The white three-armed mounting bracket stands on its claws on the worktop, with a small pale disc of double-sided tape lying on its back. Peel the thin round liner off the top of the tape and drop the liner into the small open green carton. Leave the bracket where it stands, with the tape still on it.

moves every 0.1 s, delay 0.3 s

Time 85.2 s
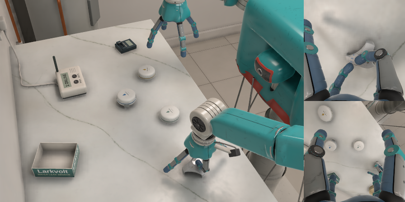C544 R516643457500600500533500406126t500427623i572500623m500572623r428500623e510622521 L530700392494599514536515408009t500510609i592500612m500488610r409500613e582622337

hold
hold
L500499501r498500498
L500499502t500502502i501500500
L500500502498500500500t500503502i502500498m500498500r496500496
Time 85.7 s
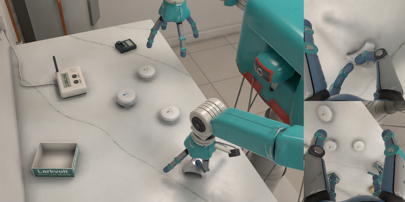C544 R516643457500600500533500406126t500427623i572500623m500572623r428500623e510622521 L530700392495599514536515408009t500511609i592500612m500488610r409500613e582622337

L501500501497500499500t500504502i503500497m500497501r494500495
L501500501497500498500i503500497
L501501501497500498500t500504503i502500498
L501501500496500499500t500504503r497500497
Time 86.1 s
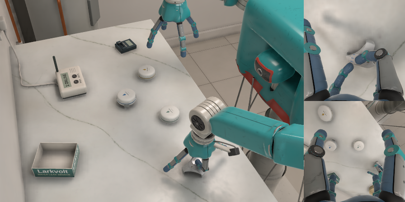C544 R516643457500600500533500406126t500427623i572500623m500572623r428500623e510622521 L530700393495599512536513408010t500511609i593500612m500488610r410500614e581622337

L501501500496500499500t500504503m500499500
Lt500505504i505500496
Lt500505504r497500497
Lt500505504r497500497
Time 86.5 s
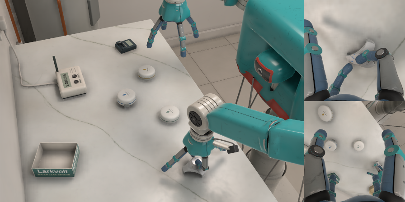C544 R516643457500600500533500406126t500427623i572500623m500572623r428500623e510622521 L530701393497600507536508407014t500513609i591500613m500486611r405500610e579621340

Lt500505504
Lt500505505
Lt500505505
Lt500498502m500505500r497500498
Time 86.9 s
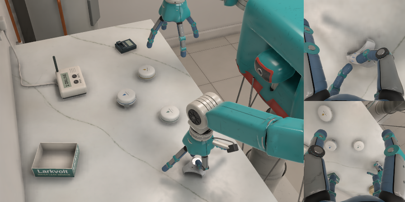C544 R516643457500600500533500406126t500427623i572500623m500572623r428500623e510622521 L530700393497600506537507407016t500514610i595500609m500485611r406500611e579621340

Lt500497501
L501502499t500499500m500502499r498500498
Lt500500501i499500501m500502498r501500500
Lt500500501i498500502m500502498r503500503
Lr504500503
